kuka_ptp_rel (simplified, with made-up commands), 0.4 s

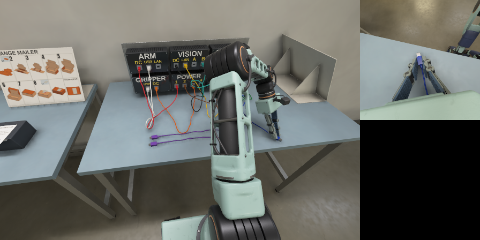R joints 3 53 -46 83 2 69 109, 378 -380 24, -51 -29 -81, -50 87 0, 15. Torso joints 269. Base. Head -8 45. Camera 0 124 558, 70 -10 -71, -14 -99 0

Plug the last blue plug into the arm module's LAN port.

PTP_REL {A1 4.58, A2 -5.53, A3 10.05, A4 -1.48, A5 -9.50, A6 3.52, A7 5.65}
GRIP(0.0)
SET_torso({t1 1.2})
